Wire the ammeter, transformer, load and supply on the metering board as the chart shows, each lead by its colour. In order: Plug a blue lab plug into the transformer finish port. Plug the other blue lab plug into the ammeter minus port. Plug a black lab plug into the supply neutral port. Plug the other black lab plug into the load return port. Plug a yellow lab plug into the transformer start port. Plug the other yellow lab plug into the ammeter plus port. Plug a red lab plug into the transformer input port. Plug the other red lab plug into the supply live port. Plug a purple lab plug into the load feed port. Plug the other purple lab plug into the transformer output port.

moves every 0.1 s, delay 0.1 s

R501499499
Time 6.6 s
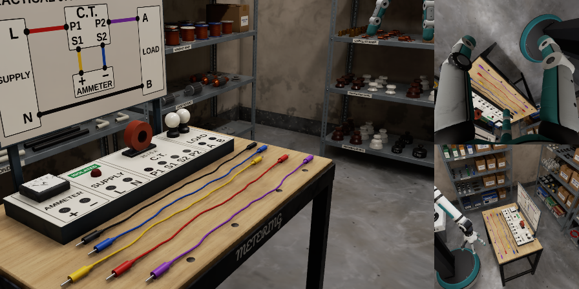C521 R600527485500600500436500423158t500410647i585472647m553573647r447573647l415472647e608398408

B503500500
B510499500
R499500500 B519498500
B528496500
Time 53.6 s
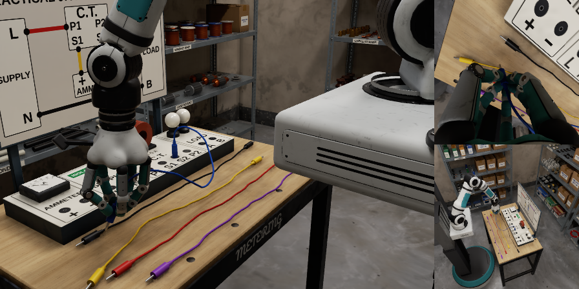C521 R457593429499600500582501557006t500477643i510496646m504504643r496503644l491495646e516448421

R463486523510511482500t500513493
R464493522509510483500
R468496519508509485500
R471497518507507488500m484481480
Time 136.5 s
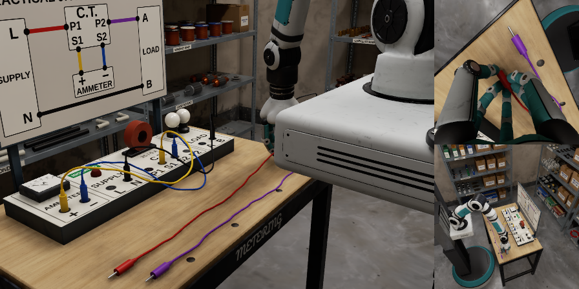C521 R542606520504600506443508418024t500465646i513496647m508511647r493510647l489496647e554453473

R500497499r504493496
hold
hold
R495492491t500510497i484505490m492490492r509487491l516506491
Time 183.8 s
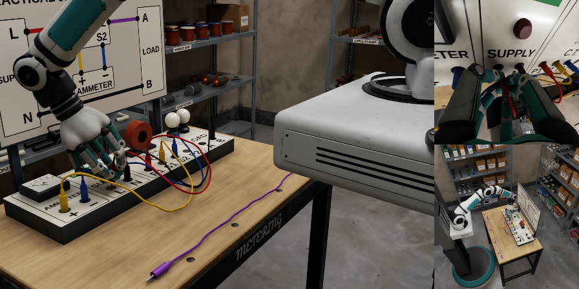C521 R448597464549587506586451514010t500476644i509497645m503506643r495508643l489498646e496481437

R499500500
hold
R500500500
hold
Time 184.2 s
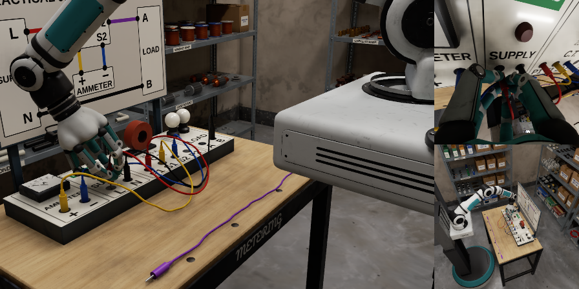C521 R448597464549587506586450514009t500478643i509497645m504505643r494507643l489498646e496482437

hold
hold
hold
hold
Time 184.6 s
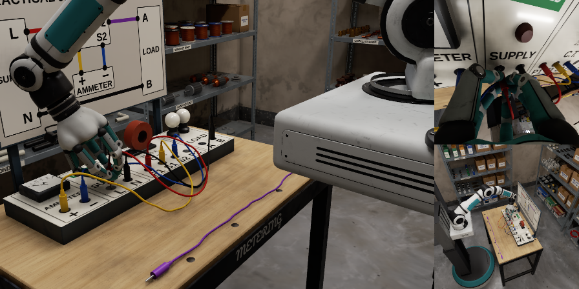C521 R447597464549587506586450514009t500478643i509497645m504505643r494507643l489498646e496482437

hold
R501501500
R501504500
R501507500
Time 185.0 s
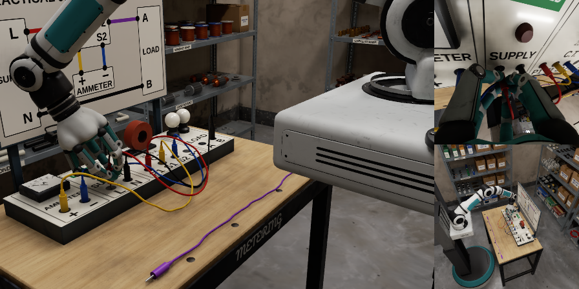C521 R447597464549587506586450514009t500478643i509497645m504505643r494507643l489498646e496482437

R501509500
R501509500
R502510499
R502510499
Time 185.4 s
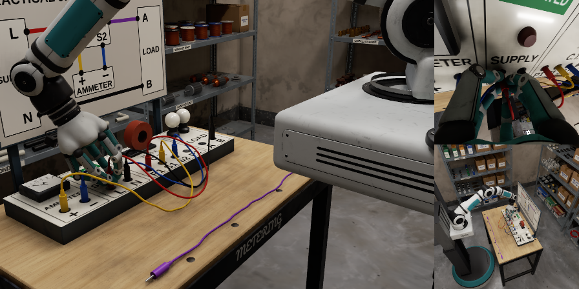C521 R447599464549587506586450514009t500479642i509497645m504505643r494507643l490499646e495484437

hold
Rl531507476
hold
hold
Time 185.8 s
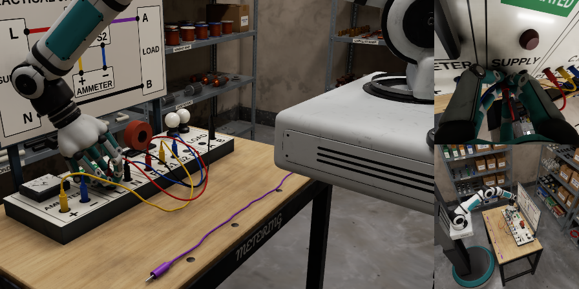C521 R447600464549587506586451514009t500479642i509497645m504505643r495508643l490499646e495485437

hold
R503502500
R503499500
R502497499t500513493
R502496499
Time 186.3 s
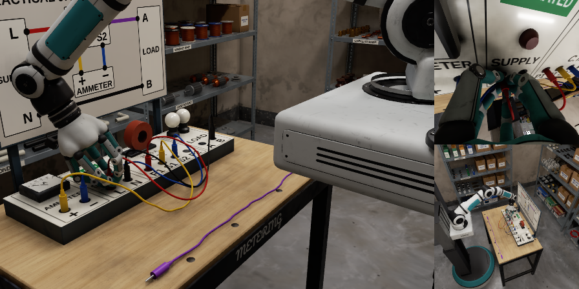C521 R447600464549587506586451514009t500479642i509497645m504505643r495508643l490499646e495484437

Ri470510476l531508475
hold
hold
R502500500
R502503500m485481481r514481482
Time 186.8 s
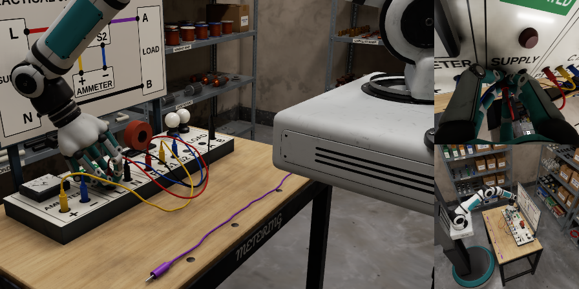C521 R447600464549587506586451514009t500478643i509496646m504505643r495507643l490498646e495484437

R502503500t500510495i480507484m491488488r509488489l521505484
Rt500501501i500500496m502504499r498502499l501498496
Rt500495503i515495500m511515503r491513503l486493500
Rt500494504i516495502m512517504r490513504l483492501
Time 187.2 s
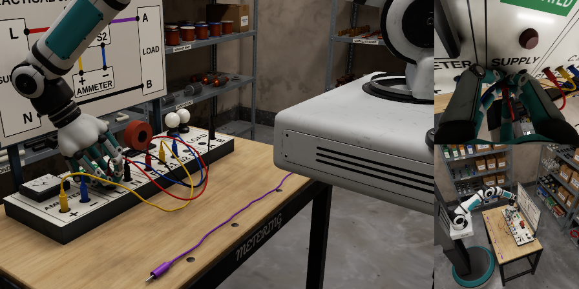C521 R447600464549587506586451514011t500478643i510497645m505506643r494509643l489499645e495484437

Rt500494504i513496502m513517505l483491502
Rt500493504m510513503l486493502
Rt500492504m508510502l491495501
R503502500t500491504
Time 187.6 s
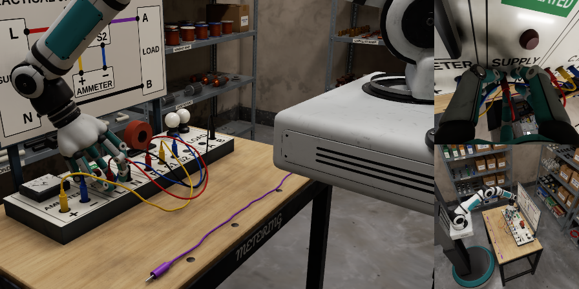C521 R447600464549587506586451514034t500477645i525492646m515521646r485521647l472491646e495484437

R501501500t500490504m507506502l499499500
R500500500t500489504m506504502l504502500
R500500500t500488505m505502502l506503500
Rt500488505l506503500
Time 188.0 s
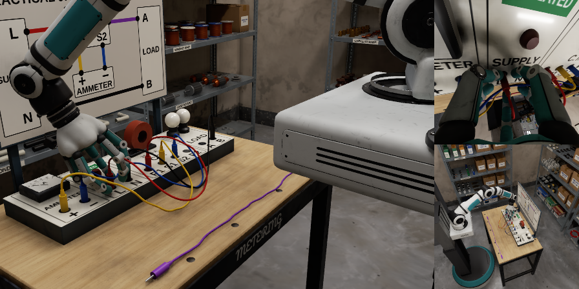C521 R447600464549587506586450514038t500477645i526492646m517526647r484522647l468489647e495485437

Rt500487505m504500501
Rm503499501l503501500
Rt500486505
R501498500t500485504m502499500
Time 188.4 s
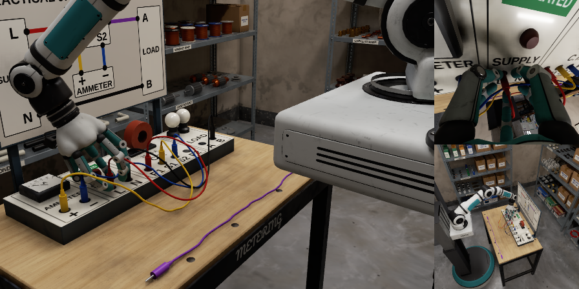C521 R447600464549587506586450514039t500476646i526492646m518525648r484522647l474492647e495485437

R502494500m501498500l499500500
R501484500t500486504l499500500
R501473500t500489503i502499501m501500500r499502500l498499500
R503457497t500499499i505498501m503504500r497505500l495498500
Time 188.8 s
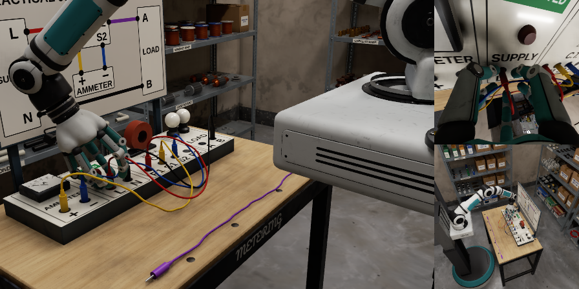C521 R447597464549587506586450514046t500464649i526492646m519523648r484522647l474492647e496482437

R506448492500498502500t500505497i505498500m501503499
R513458480499492506500t500507497m500502499
R521474467498487509500
R526489458497484512500i501500500
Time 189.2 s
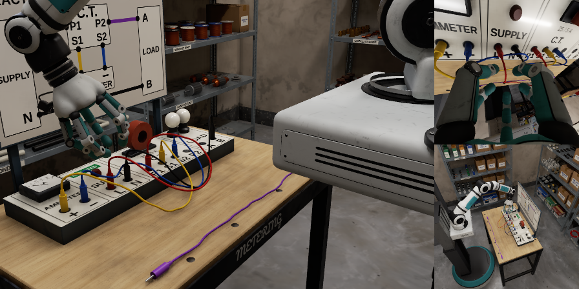C521 R449578460545589508587455519050t500465648i530490647m520526647r481526647l470490647e503465432

R529501454495481514500
R531508452494480514500
R531510451493480514500
R531510451491479513500
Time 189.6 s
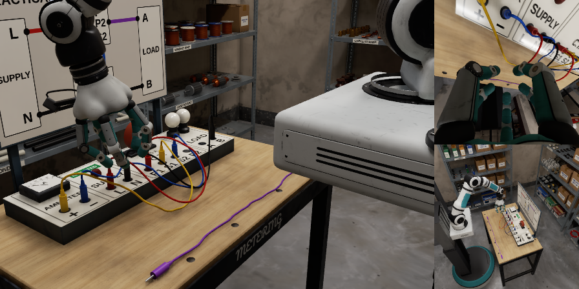C521 R461578440523597512585474546049t500467647i531490647m520526647r481526647l469490647e519446421

R531510452490479512500
R529515454489480512500
R527521457488481511500
R521529467491486507500
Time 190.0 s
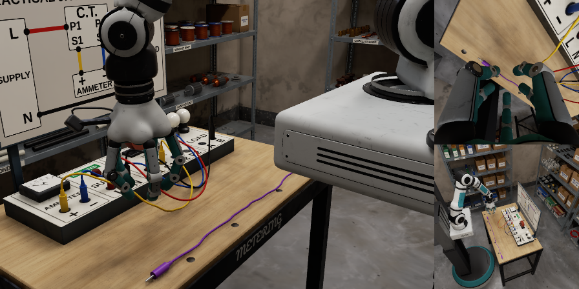C521 R475585415499600499566501576049t500467647i531490647m520526647r481526647l469490647e532437414

R513535481495493503500
R506533491497498501500
R503525497
R502514500
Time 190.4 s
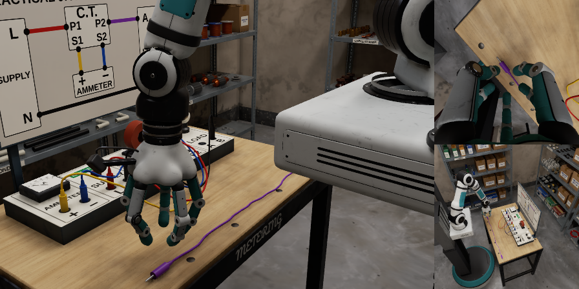C521 R480597408495600493557509581049t500467647i531490647m520526647r481526647l469490647e524442413

hold
R501500500
hold
hold
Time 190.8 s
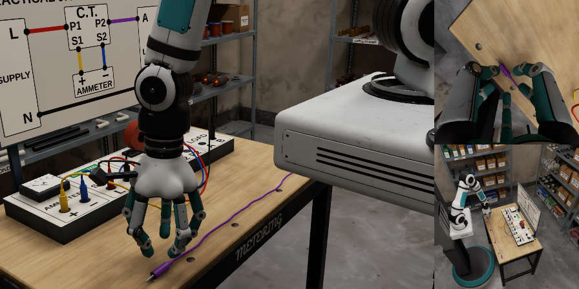C521 R480601407495600492558509581049t500467647i531490647m520526647r481526647l469490647e521444413

R502507499
R503516499501499501500
R502518499
R501515500500500500500
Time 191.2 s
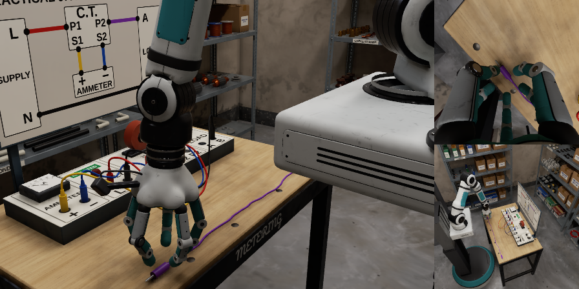C521 R480606407495600493557509582049t500467647i531490647m520526647r481526647l469490647e518446412

R501512500
R501510500
R502507500
R502504500
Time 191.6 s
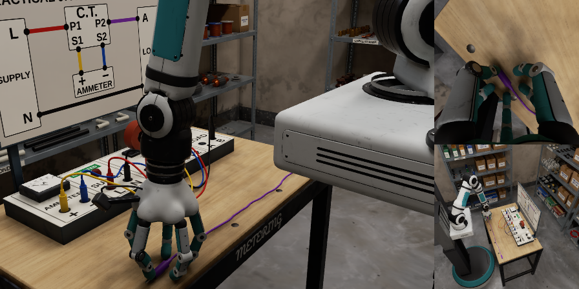C521 R480611407495600493557509582049t500467647i531490647m520526647r481526647l469490647e513451412

hold
R502503501i499501500m499499500r501498500l502501500
Ri495502500m497497500r502496500l505502500
Rl505502500
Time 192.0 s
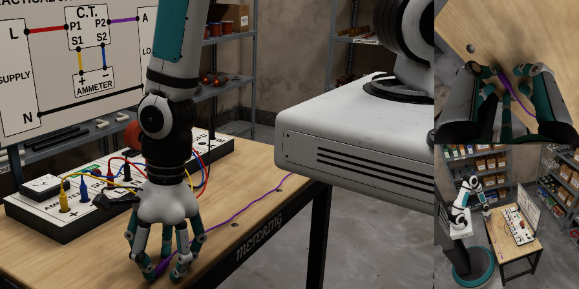C521 R480612407495600493557509582048t500466647i530490647m520525646r481525646l470490647e512451412

Ri495501500m497498501r503497501l505502500
Ri495501500m497497501r503497501l505502500
Ri495501500r503497501l505502500
Ri495502500m496496500r503496500l506502500
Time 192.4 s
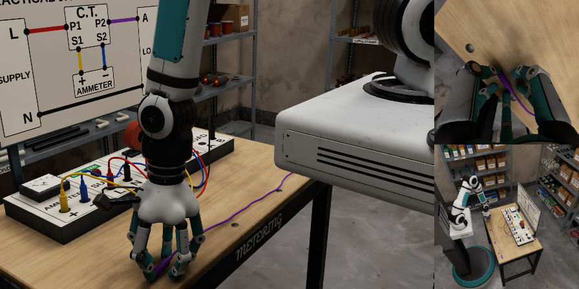C521 R480612407495600493557509582042t500466647i524492647m517521647r484521647l476493647e512451412

Ri495502500m496496500r503496500l506502500
Ri495502500m496496500r503496500l506502500
Ri495502500m497496500r503496500l506502499
Ri495502500m497496500r503496500l506502499
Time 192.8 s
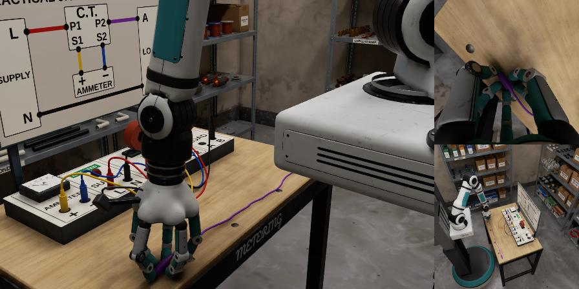C521 R480612407494600493557509582034t500467647i519494647m512517647r488517646l483495647e512451412

Ri494502500m497496500r503496500l506502500
Ri494502500m497496500r503496500l505501500
Ri494502499m500499500r503496500l503501500
Rt500503499i496501497m498497498r502498498l504501497
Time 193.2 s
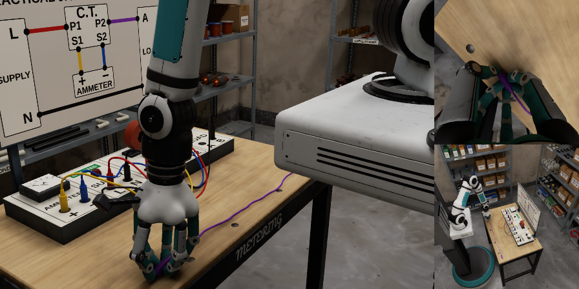C521 R480612407494600493557509582028t500467647i514496648m510513647r490513647l488496648e512451412

Rt500506498i493502495m496495496r504496496l507502495
hold
hold
R502501500
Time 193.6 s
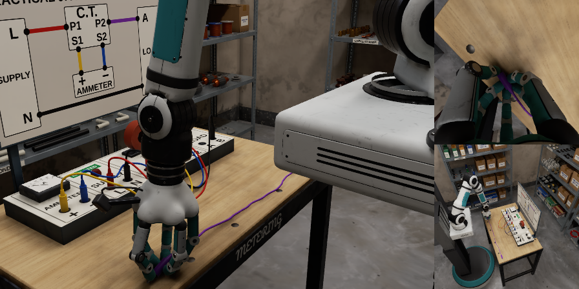C521 R480612407494600492557510582027t500467646i513496647m510513646r491512646l489497646e512452412

R502497500
R502491501
R502482501r503496498
R502476500
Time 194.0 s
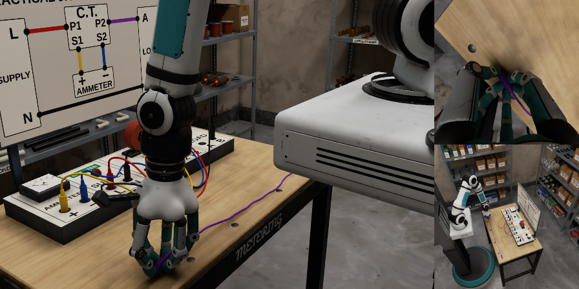C521 R480609407495600493557509582026t500469646i513496647m510513646r491512646l488497646e514450412

R502483500
hold
hold
hold
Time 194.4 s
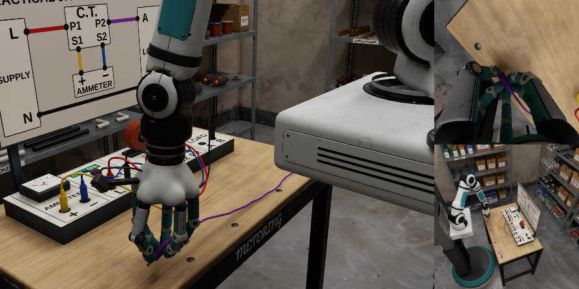C521 R480604407495600493557509582026t500469646i513496647m510513646r491512646l488497646e519445412

hold
hold
R507492508t500506498i490503495m494493496r505494496l510503495
R514483518t500513494i481506487m489485489r511486489l519506487
R520473529t500521490i471509478m483478481r517478480l528509478
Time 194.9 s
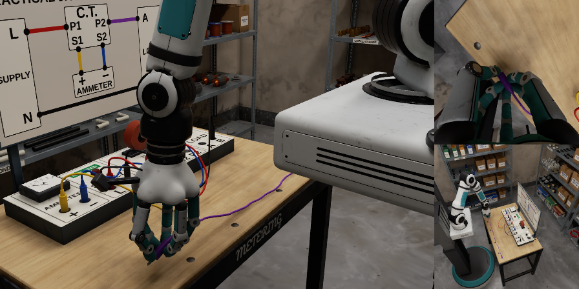C521 R481603408495600493557509582025t500469646i513496647m509513646r491512646l488497646e520444413

R522467537502501499500t500522489i470510476m482476479r518477479l530510476
R520464541504501497500i469509476l530509476
R514464543505500496500i472508478r512482484l527509478
R508465545506501496500t500514493
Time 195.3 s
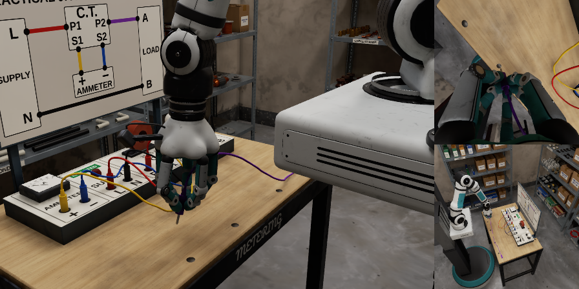C521 R489589424496600495558506581008t500478643i510498645m505506642r497506641l492497644e536435419

R503466547506501495500m486482483
R500470551506501495500
R498476554507501495500t500514492l528509478
R497484556507501495500
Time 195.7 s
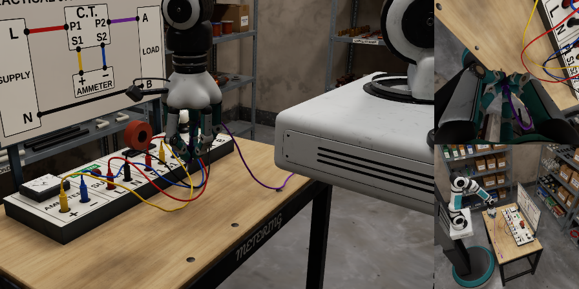C521 R491573448503600504559495581009t500478643i510497645m505506642r496506641l492497645e548431424

R497491558507501495500
R498496559507501495500l528510477
R498498559507501495500
R498499559507501495500
